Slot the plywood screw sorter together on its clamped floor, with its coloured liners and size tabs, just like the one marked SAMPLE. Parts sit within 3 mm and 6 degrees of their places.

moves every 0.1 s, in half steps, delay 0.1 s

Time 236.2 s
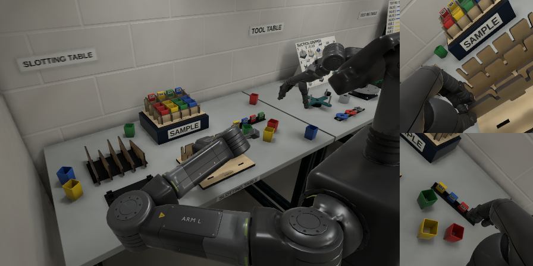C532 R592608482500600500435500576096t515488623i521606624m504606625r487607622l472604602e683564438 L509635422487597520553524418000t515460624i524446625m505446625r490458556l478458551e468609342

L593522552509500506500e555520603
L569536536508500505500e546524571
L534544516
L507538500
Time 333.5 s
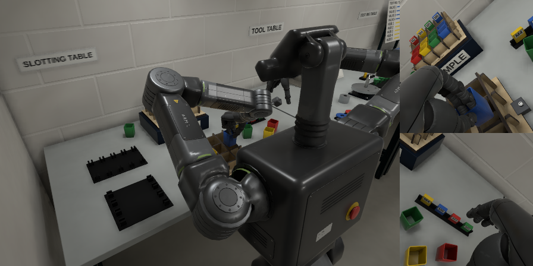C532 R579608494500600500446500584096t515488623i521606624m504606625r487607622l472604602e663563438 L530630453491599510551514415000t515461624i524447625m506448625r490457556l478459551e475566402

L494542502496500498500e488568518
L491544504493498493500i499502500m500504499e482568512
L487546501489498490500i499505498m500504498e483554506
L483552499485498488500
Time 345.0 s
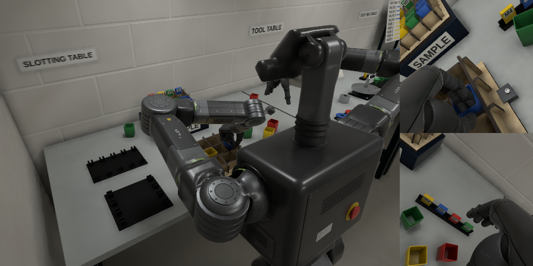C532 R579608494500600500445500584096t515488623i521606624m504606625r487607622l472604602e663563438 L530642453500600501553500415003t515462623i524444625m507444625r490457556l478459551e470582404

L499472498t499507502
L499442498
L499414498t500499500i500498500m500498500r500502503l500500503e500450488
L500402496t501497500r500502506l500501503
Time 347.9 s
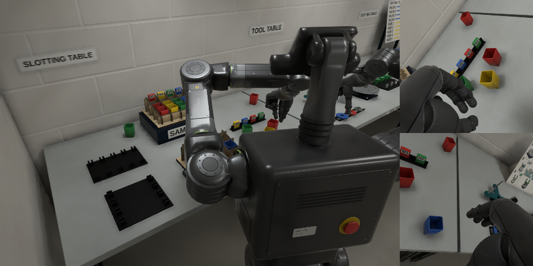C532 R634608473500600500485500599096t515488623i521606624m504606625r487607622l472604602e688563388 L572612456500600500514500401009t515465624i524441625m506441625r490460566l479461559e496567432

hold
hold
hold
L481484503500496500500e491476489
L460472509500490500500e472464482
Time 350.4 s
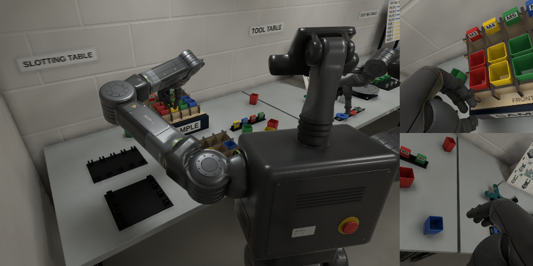C532 R634608473500600500485500599096t515488623i521606624m504606625r487607622l472604602e688564388 L464613486500600499586499449009t515465624i524441625m506441625r490460566l479461559e443574407

L384506530501472502500
L386506531500474500500
L388508530502474499500
L388512530503474501500
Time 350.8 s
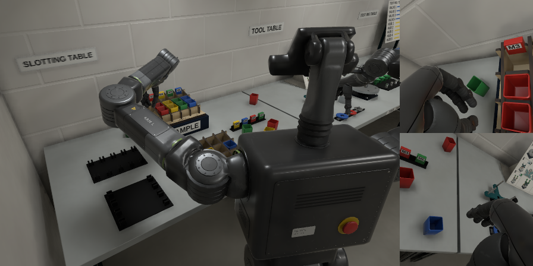C532 R634608473500600500485500599096t515488623i521606624m504606625r487607622l472604602e688564388 L440615493501600499594499466009t515465624i524441625m506441625r490460566l479461559e443577409

L396526527501474502500
L411544524501478502500
L448572515501486502500
L480592506
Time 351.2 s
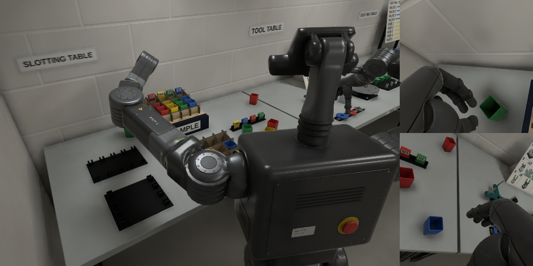C532 R634608474500600500485500599096t515488623i521606624m504606625r487607622l472604602e688564388 L419624498501600499599499483009t515465624i524441625m506441625r490460566l479461559e448583415

L500584500
L502560499e495522496
L503532498
hold
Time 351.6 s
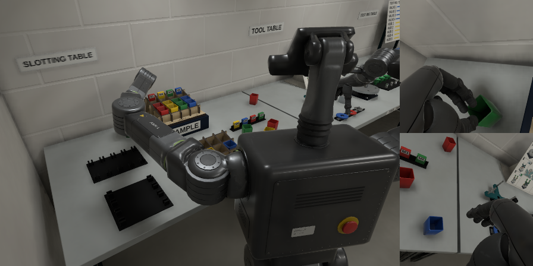C532 R633608473500600500485500599096t515488623i521606624m504606625r487607622l472604602e688564388 L419637498500600500599500483009t515465624i524441625m506441625r490460566l479461559e446588414

L502500499
hold
hold
hold
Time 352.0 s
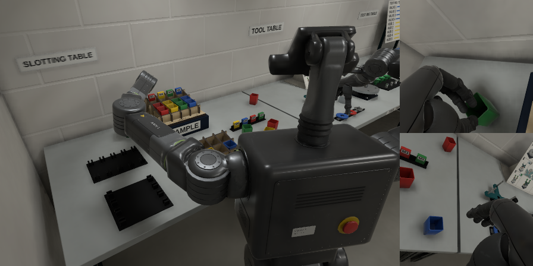C532 R634608473500600500485500599096t515488623i521606624m504606625r487607622l472604602e688564388 L419638498500600500599500483009t515465624i524441625m506441625r490460566l479461559e446588414

L502500499500494500500
L503502501500488500500
L506504501500484500500
L506504501501482502500
L504510500501484502500
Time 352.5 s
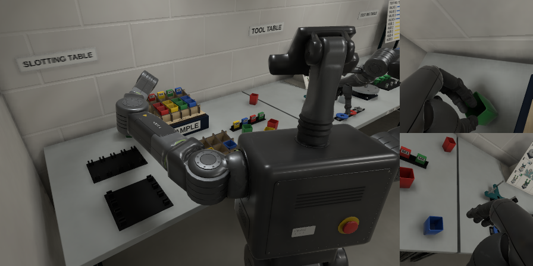C532 R634608473500600500485500599096t515488623i521606624m504606625r487607622l472604602e688564388 L420639499500600500600500493009t515465624i524441625m506441625r490460566l479461559e450589417

L503518501500488500500
L502526499
L500528500500498500500
L498518497
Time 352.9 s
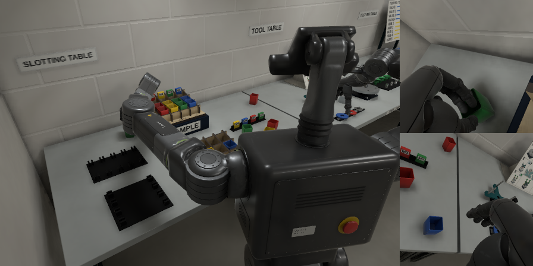C532 R634608473500600500485500599096t515488623i521606624m504606625r487607622l472604602e688564388 L421643499500600500600500499009t515465624i524441625m506441625r490460566l479461559e452592419

hold
hold
hold
Lt500498500i500502500m500503500
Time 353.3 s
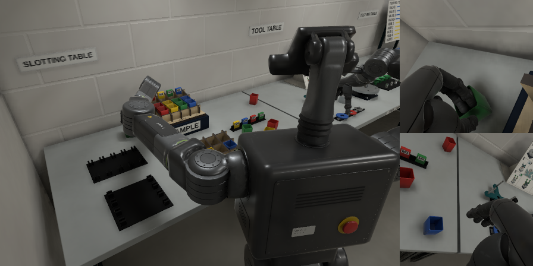C532 R634608473500600500485500599096t515488623i521606624m504606625r487607622l472604602e688564388 L421645499500600500600500499009t515465624i524441625m506441625r490460566l479461559e452592419

Lt500495500i500504500m500505500
Lm500505500
Lt500495500i499504500m500505500
Lt500497500i499504500m500504500
Lt500499499i500502500m500501499
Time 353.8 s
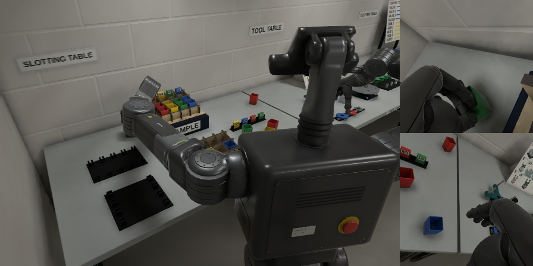C532 R634608473500600500485500599096t515488623i521606624m504606625r487607622l472604602e688564388 L421645499500600500600500499001t515462625i524445625m506446626r490460566l479461559e452592419

L499492498t501493498i499501499m500503498
L499472498t501487495i499503498m500505497r500500497l500500497
L501448497t502484494i498505497m500507496
L501428497t501486495i499507498r500500497l501500497
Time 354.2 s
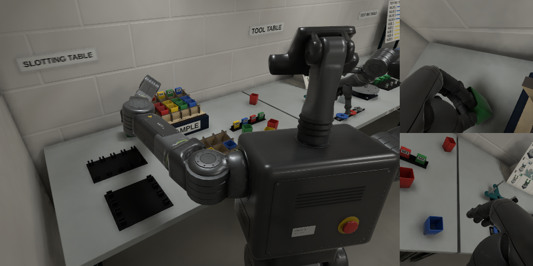C532 R634608474500600500485500599096t515488623i521606624m504606625r487607622l472604602e688564388 L421642499500600500600500499000t515460624i524445625m506447625r490460564l479460558e452590419

L501420497t501488495r500500497l501499498
L499416498l501499498
L499418498i498507497r500500497l500500498
L499416498t501487495i498506497r500499497l500500498e522454508
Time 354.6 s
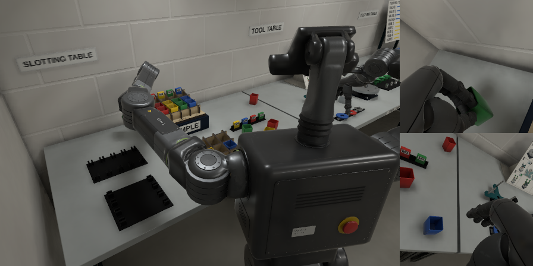C532 R634608473500600500485500599096t515488623i521606624m504606625r487607622l472604602e688564388 L420626499500600500600500499000t515460624i524446625m507447625r490460561l479460555e454583420

L501416497
L501414497r500499498l500499498
L505420497
L517430489500504500500
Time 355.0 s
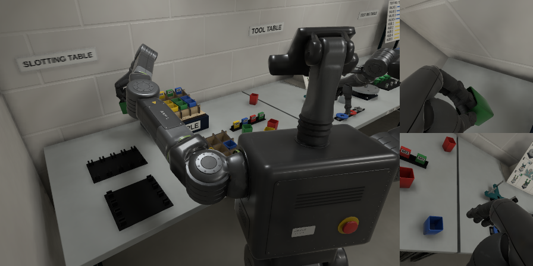C532 R634608473500600500485500599096t515488623i521606624m504606625r487607622l472604602e688564388 L421609499500600500600500499000t515460624i523446625m507447625r490459558l478459553e459575422

L534446478499510503500r500499498l500499499
L555472467499516503500
L570494457501520502500
L583510451501524502500r500498499
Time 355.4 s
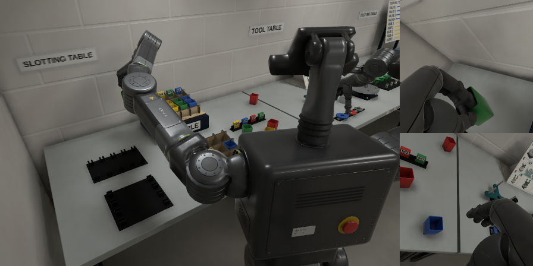C532 R634608473500600500485500599096t515488623i521606624m504606625r487607622l472604602e688564388 L429601495498600500600502491000t515460624i523446625m507447625r490458556l478458551e450571414

L594516446501528502500e450504452
L602522444499530503500e462502460
L603524443498528501500e473502470
L605526442498530501500e480496473
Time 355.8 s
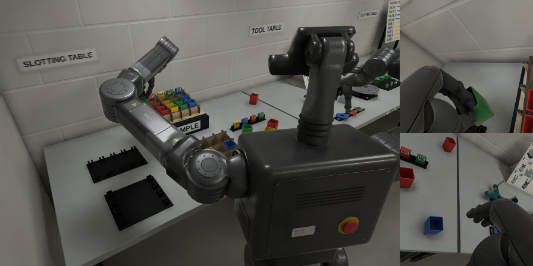C532 R634608473500600500485500599096t515488623i521606624m504606625r487607622l472604602e688564388 L448604485496600502596505472000t515460624i523446625m507447625r490457556l478458551e442572405

L603522443501530502500e488486477
L605524442501530502500e496478483
L605524442500530500500e505476492
L606526443500530500500e512474500
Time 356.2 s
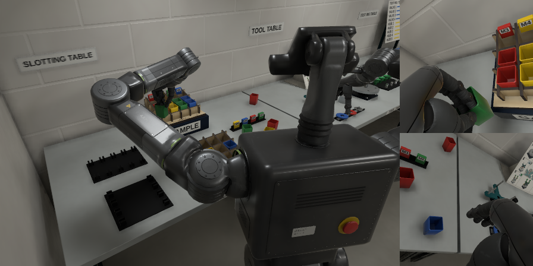C532 R634608473500600500485500599096t515488623i521606624m504606625r487607622l472604602e688564388 L471610472494600504587507451000t515460624i523446625m507447625r490457556l478458551e441569401

L606524443501530502500e518470505
L605526442501530502500e526472514
L601524442501528502500e529480522
L600524445500528500500e534486530
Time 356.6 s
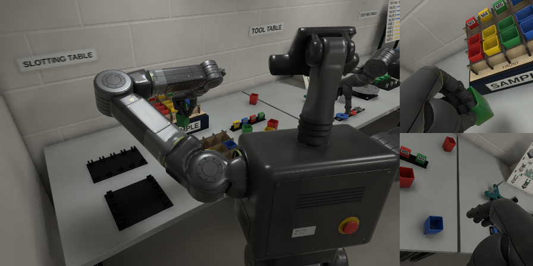C532 R634608473500600500485500599096t515488623i521606624m504606625r487607622l472604602e688564388 L490614462493600507576510436000t515460624i523446625m507447625r490457556l478458551e445563404

L602526444500530500500e547472532
L600528445501530502500e557462532
L594530446501528502500e563472538
L576532456500522500500e554492539
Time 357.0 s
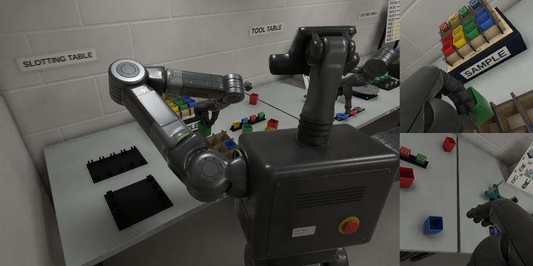C532 R634608473500600500485500599096t515488623i521606624m504606625r487607622l472604602e688564388 L510620451493599509562512422000t515460624i523446625m507447625r490457556l478458551e456557411

L553532468500516500500
L527524483
L509512492
Lt501487496i500505498
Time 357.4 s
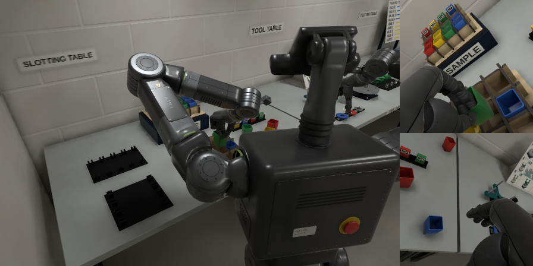C532 R634608473500600500485500599096t515488623i521606624m504606625r487607622l472604602e688563388 L520625446493599510554512417000t515460624i523446625m507447625r490457556l478458551e462558416

hold
hold
hold
hold
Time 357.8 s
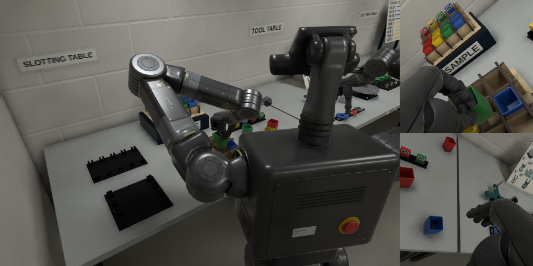C532 R634608473500600500485500599096t515488623i521606624m504606625r487607622l472604602e688564388 L521626446493599510554512417000t515460624i524446625m507447625r490457556l478458551e462558416

L498498501
hold
L497498499502502499500
L497500499
hold
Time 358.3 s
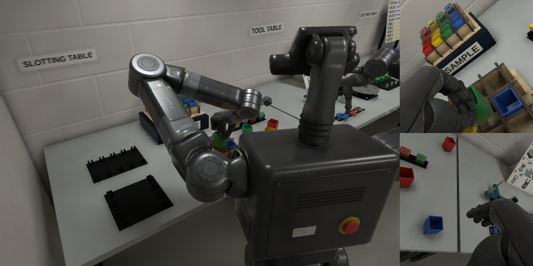C532 R634608473500600500485500599096t515488623i521606624m504606625r487607622l472604602e688564388 L520626446494599510554512417000t515460624i524446625m507447625r490457556l478458551e462558416

hold
L496502498498502501500
L495508496498504501500
L493518497499506498500
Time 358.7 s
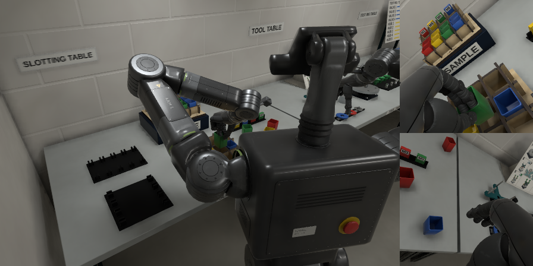C532 R634608473500600500485500599096t515488623i521606624m504606625r487607622l472604602e688564388 L520626446493599510553512416000t515460624i524446625m507447625r490457556l478458551e461559416

L494524499
L496530500500502500500
L499536498
L499538498497500499500
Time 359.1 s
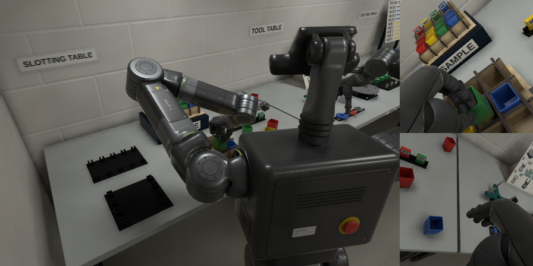C532 R634608473500600500485500599096t515488623i521606624m504606625r487607622l472604602e688564388 L520632446494599510551512415000t515460624i524446625m507447625r490457556l478458551e461563418

L497534499495500496500
L496528500491500494500e491516501
L496522500490500492500e491510497
L498518501490500492500e489514498
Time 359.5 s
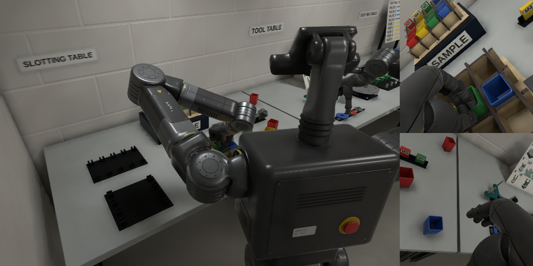C532 R634608473500600500485500599096t515488623i521606624m504606625r487607622l472604602e688564388 L520639446496600505551506414000t515460624i524446625m507447625r490457556l478458551e459566419

L498516501491500494500e490516499
L497510499493500497500
L497504499
hold
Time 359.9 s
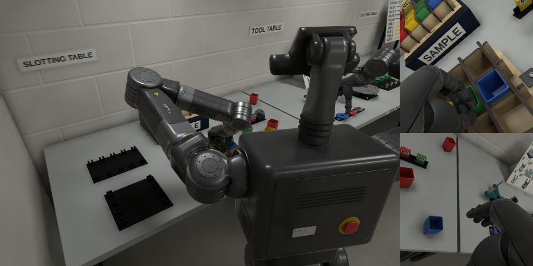C532 R634608473500600500485500599096t515488623i521606624m504606625r487607622l472604602e688564388 L520641446500600500551500414000t515460624i524446625m507447625r490457556l478458551e458568418

hold
Lt501490497i499504499m499506498
Lt500497499i500501500m499502499
Lt500501500i500499500m500499500
Lt500501500
